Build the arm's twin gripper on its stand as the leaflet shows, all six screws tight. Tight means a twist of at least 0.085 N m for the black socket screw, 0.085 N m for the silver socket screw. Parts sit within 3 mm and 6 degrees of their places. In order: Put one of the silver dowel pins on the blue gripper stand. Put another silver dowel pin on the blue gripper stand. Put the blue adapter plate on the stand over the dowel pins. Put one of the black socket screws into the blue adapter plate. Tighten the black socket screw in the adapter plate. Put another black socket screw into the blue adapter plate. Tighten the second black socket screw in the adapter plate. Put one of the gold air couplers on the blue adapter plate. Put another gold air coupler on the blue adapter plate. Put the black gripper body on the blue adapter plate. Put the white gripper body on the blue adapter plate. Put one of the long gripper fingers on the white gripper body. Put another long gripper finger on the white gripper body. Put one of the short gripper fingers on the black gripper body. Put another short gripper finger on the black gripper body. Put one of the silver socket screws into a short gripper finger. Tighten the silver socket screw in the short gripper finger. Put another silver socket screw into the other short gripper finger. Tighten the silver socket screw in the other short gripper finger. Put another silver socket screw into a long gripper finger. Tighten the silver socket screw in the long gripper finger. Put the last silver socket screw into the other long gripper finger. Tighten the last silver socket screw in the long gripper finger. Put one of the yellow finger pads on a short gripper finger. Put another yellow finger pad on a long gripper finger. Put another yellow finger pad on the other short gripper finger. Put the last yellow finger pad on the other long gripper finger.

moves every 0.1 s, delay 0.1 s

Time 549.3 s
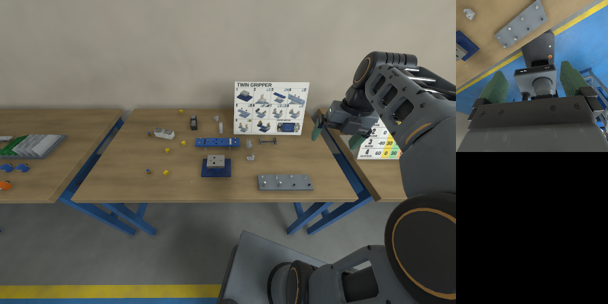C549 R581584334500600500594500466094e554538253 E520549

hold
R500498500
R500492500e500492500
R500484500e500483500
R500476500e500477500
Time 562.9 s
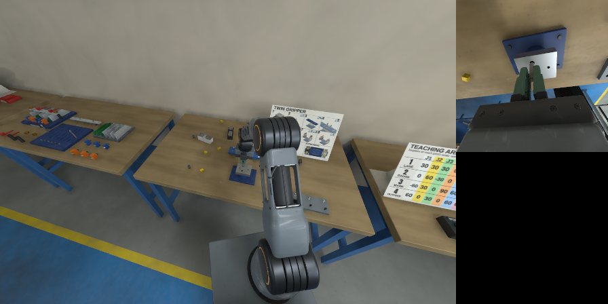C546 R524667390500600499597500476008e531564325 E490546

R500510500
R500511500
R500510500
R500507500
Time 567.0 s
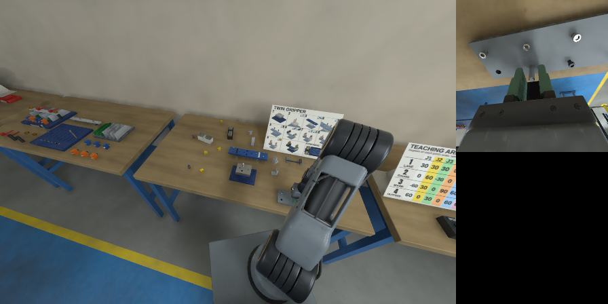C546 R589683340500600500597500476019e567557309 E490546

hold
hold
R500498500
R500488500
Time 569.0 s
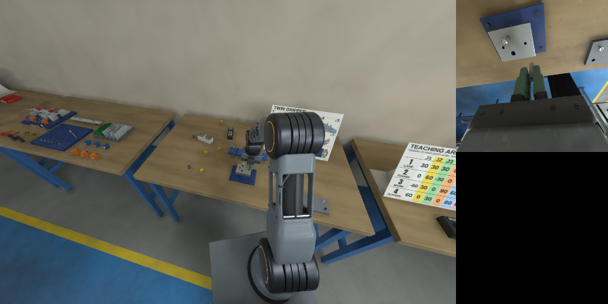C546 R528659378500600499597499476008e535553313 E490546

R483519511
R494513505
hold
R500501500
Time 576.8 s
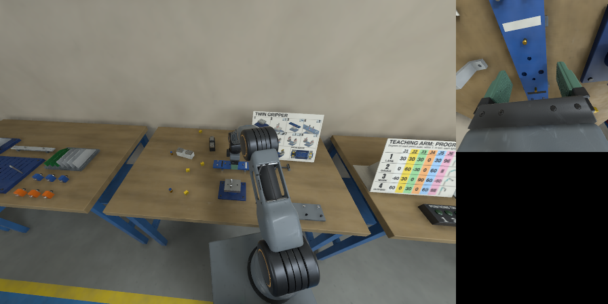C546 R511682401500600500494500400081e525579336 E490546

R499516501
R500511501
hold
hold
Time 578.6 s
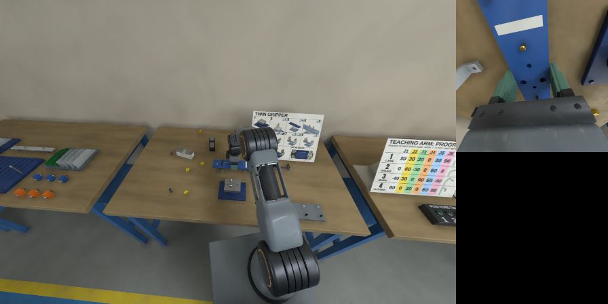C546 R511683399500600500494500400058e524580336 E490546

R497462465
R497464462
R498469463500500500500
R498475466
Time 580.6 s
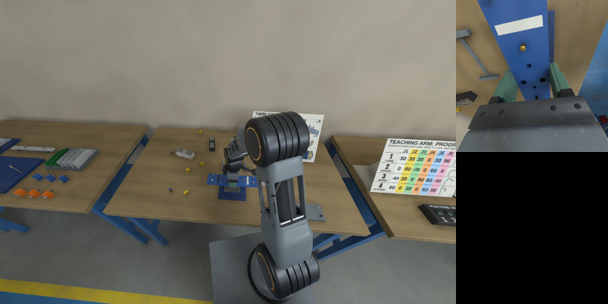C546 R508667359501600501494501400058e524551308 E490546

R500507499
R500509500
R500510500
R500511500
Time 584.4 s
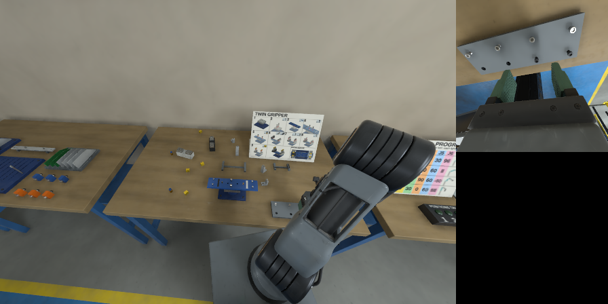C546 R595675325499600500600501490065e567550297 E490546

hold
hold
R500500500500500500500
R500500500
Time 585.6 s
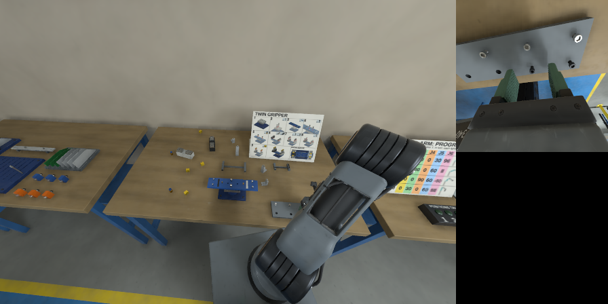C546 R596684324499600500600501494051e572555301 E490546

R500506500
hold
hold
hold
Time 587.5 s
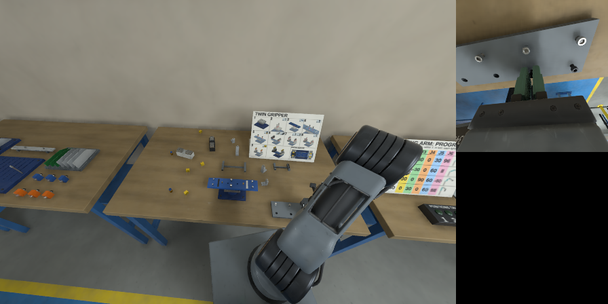C546 R596686324500600500600500494008e574557303 E490546

R500494501
R500482500
R494472502
R484468506
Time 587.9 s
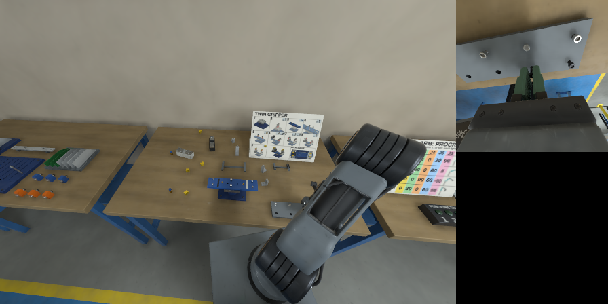C546 R596681324500600500600500494008e572555301 E490546

R472469512
R461473517
R453476520
R450480520
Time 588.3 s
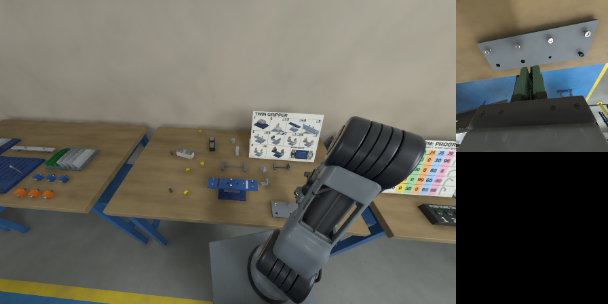C546 R583669330500600500600500494008e559547296 E490546

R449483521
R448485522
R447487523
R448489522
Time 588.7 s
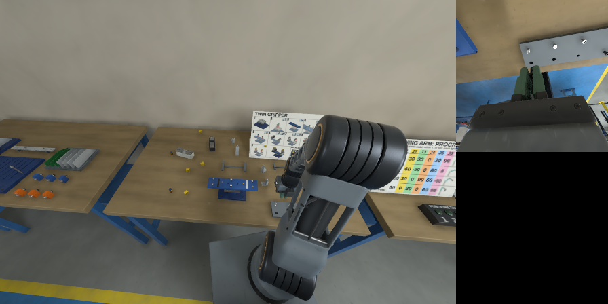C546 R562662339501600500600499494008e547543292 E490546

R448491522
R446493523
R446495523
R446498523
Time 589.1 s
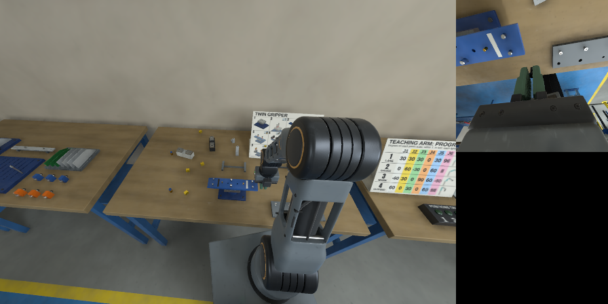C546 R540658348501600500600499494008e539542293 E490546

R447502522
R450508521
R460514517
R475519511
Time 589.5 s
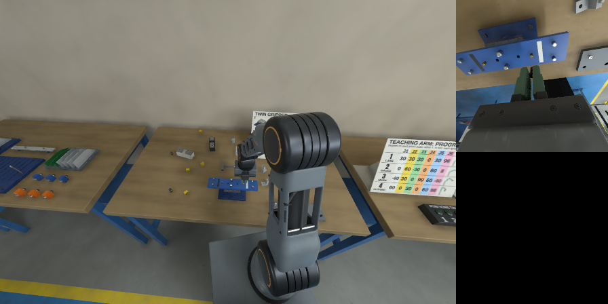C546 R519660357501600500600499494008e531545300 E490546

R489517505
R497510502500500500500
R500503501
hold
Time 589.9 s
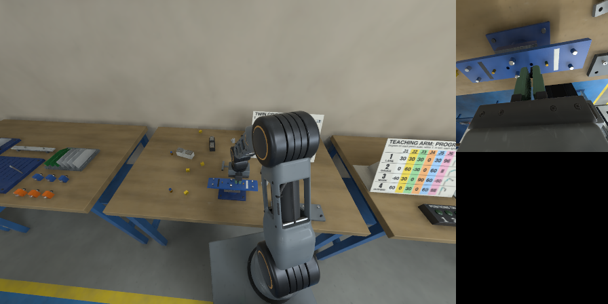C546 R514665359501600500600499494008e528549307 E490546

R500500500
R500501500
R499504500
R499506500501500501500
R499507500
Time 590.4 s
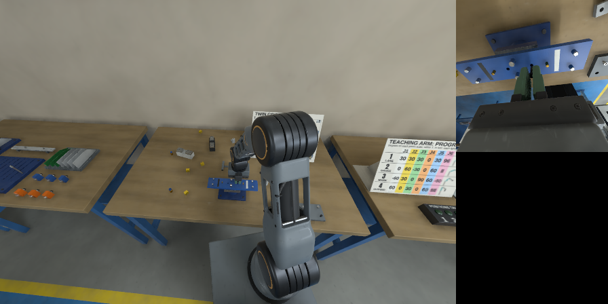C546 R514666359500600500600500494008e527550307 E490546

R500507500
R500507500
R500508501
R500510500
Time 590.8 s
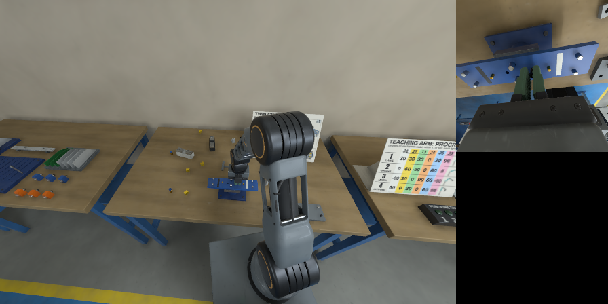C546 R514669359500600500600500494008e527551309 E490546

R500508500
R500504500
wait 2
R500502500500499500516
hold
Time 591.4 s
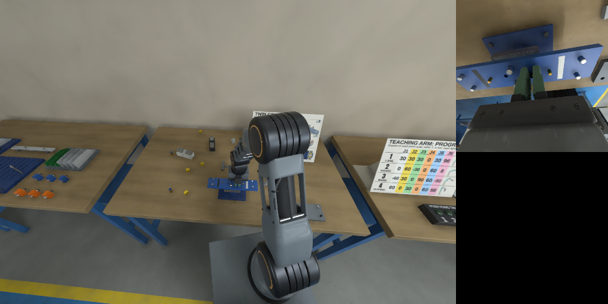C546 R514671359500600500600500494008e526552311 E490546

R500502500500500500500
hold
hold
hold
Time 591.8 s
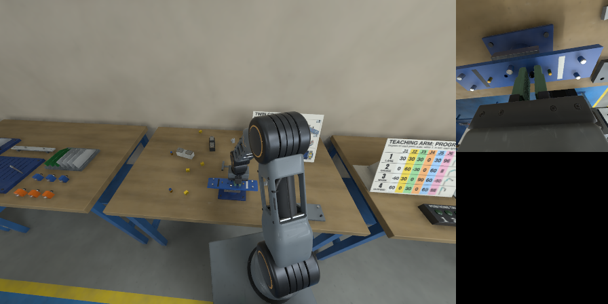C546 R514671359500600500600500495016e526552311 E490546

hold
hold
R500497500
R501492500
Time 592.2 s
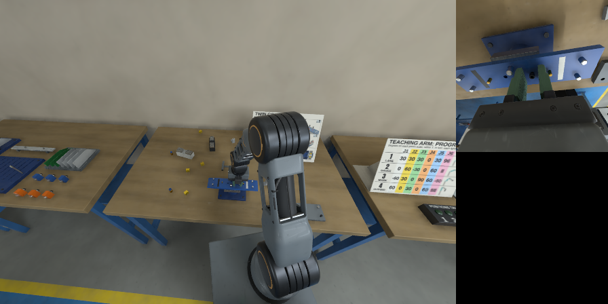C546 R514672359500600500600500495024e526552311 E490546

R505488502
R513488506
R518493509
R518502509499500500500
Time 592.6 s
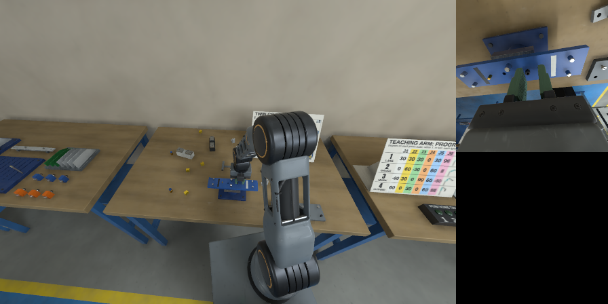C546 R518667360500600500600500495024e528550309 E490546

R512510506
R506513503
R500510500
R498505500
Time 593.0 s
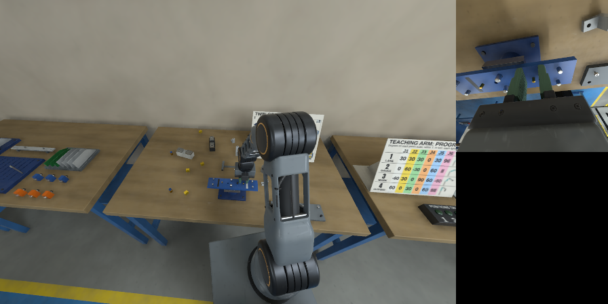C546 R522671362500600499600500495024e530552312 E490546

R497501500
R497500500
hold
hold
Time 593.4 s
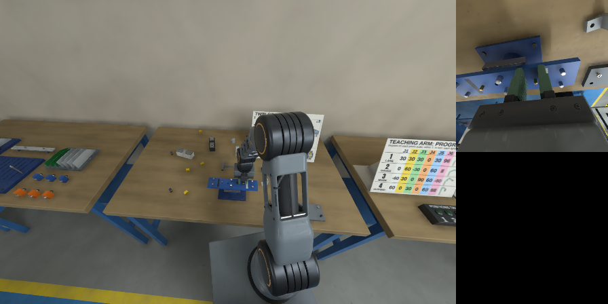C546 R521672362500600500600500495023e530553313 E490546

R497500492
R497501485
R496502479
R497502480
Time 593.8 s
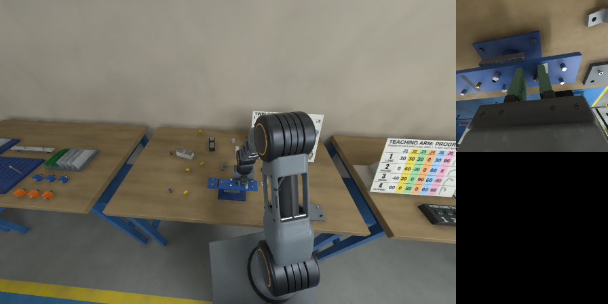C546 R520672359500600500600500495023e529552312 E490546

R499502487
R501501496
R503500513
R502499526
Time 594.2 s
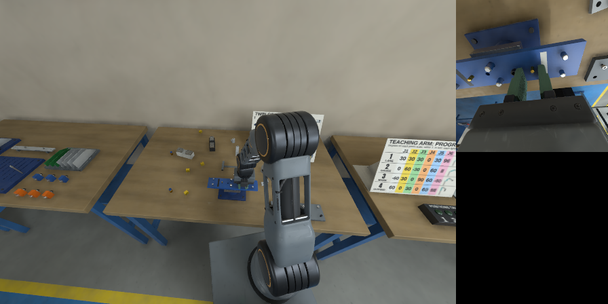C546 R521672355500600500600500495024e530551310 E490546

R500499522
R497499508
R497500493
R497500485
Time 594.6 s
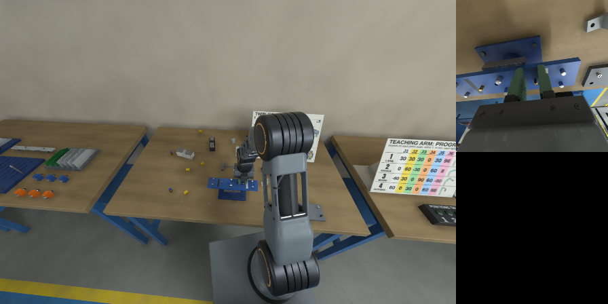C546 R521672362500600500600500495023e529553313 E490546

R497501480
R497501481
R499501486
R501501496
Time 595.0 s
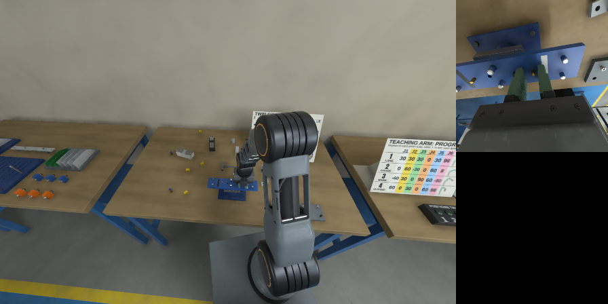C546 R520672356500600500600500494023e529551310 E490546

R503500512
R502499525
R500499522
R497500508
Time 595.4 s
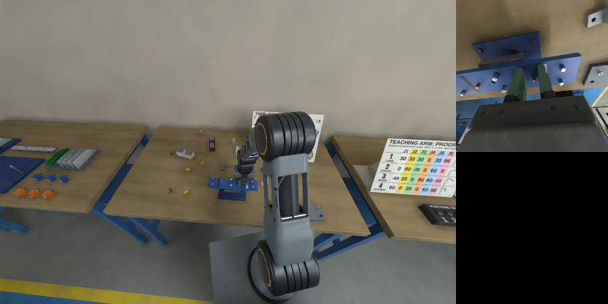C546 R521672361500600500600500494024e530552312 E490546

R497500493
R497500485
R496500479
R497500480
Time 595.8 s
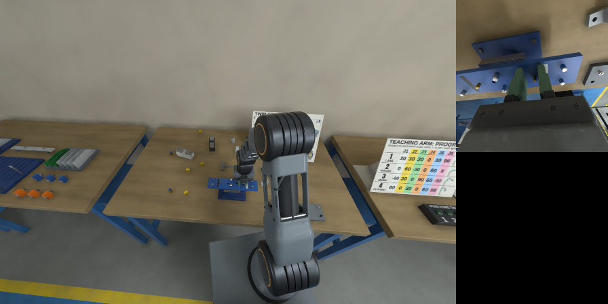C546 R520672359500600500600500495023e529552312 E490546

R499500486
R501500496
R503500513
R502499526
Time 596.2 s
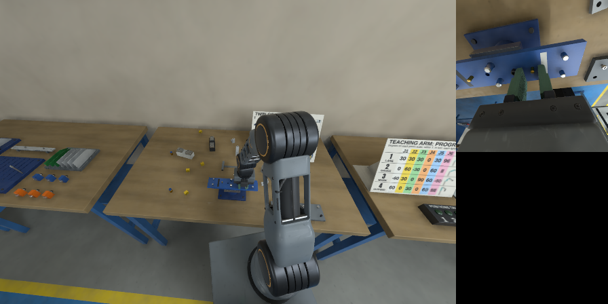C546 R521672356500600500600500495024e530551310 E490546

R499500521
R497500507
R497500495
R497500488
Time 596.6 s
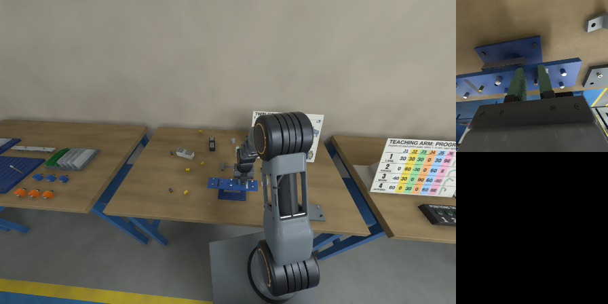C546 R521672362500600500600500495023e529553314 E490546

R497500482
R497500482
R499500488
R501500496
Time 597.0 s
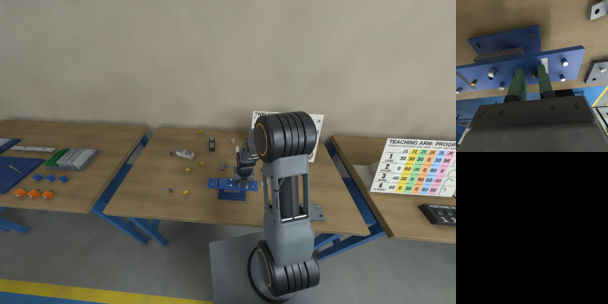C546 R520672357500600500600500494023e529552311 E490546

R502498511
R502497521
R500498518
R497500506
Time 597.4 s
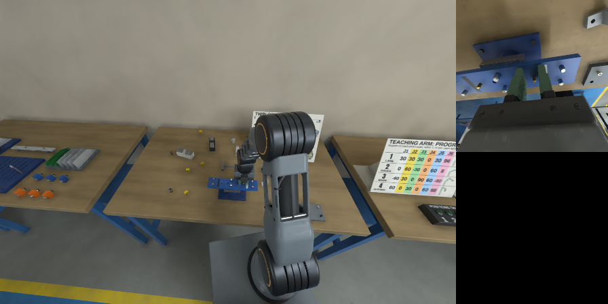C546 R521672362500600500600500494024e530552312 E490546

R497500497
R497501493
R498501490
R497501487
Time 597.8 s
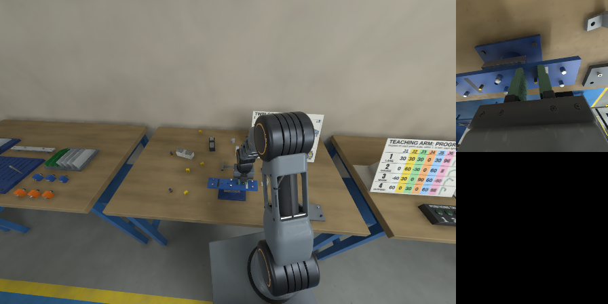C546 R520672361500600500600500495023e529553312 E490546

R497501488
R497501488
R497501487
R497501488
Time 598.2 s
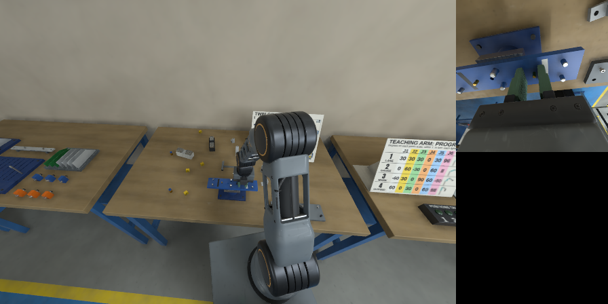C546 R520672357500600500600500494022e529552311 E490546

R497501491
hold
hold
hold
R500501496
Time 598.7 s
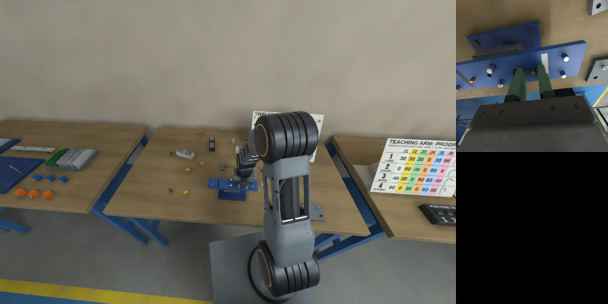C546 R520672355500600501600500494023e529551310 E490546

R502499496
R501494496499497500500
R499487499500493500500
R492486503500483500500
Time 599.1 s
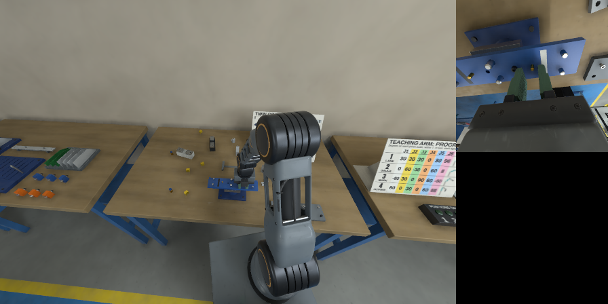C546 R521671355500600500600500497024e530550309 E490546

R485489506500474500500
R484499510500470500500
R487509511500472500500
R493514508500482500500
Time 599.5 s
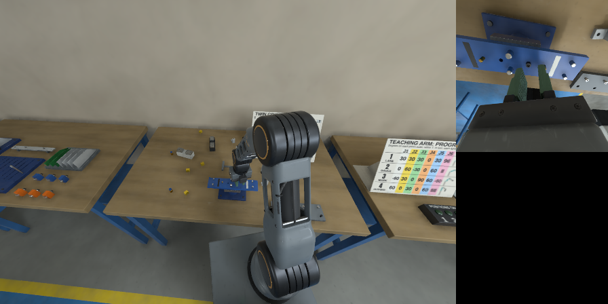C546 R515668358500600500595500533024e528549307 E490546

R497513503500492500500
R500508500
hold
hold
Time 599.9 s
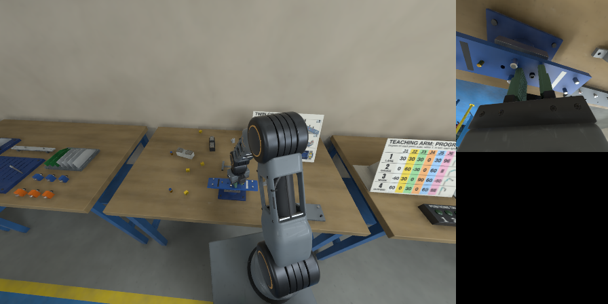C546 R514673359500600500590500544024e526553312 E490546

hold
R500500500500500500476
hold
hold
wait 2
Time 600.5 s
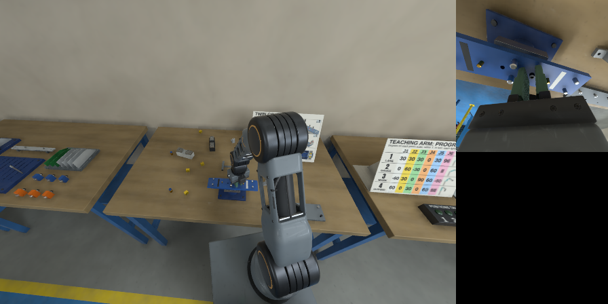C546 R514673359500600500590500544010e526553312 E490546

hold
R500499500500508500500
R500499500500521500500
R500499500500531500500
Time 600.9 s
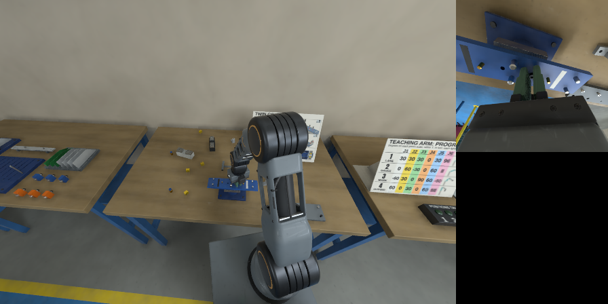C546 R514672359500600500593500536009e526553312 E490546

R500499500500535500500
R500500500500535500500
R500500500500535500500
R500500499500534501500
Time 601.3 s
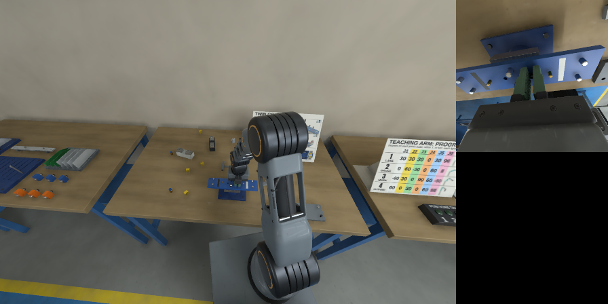C546 R514672359500600500599500487008e526553312 E490546

R500500499500535501500
R500500500500528500500
R500500500500514500500
hold
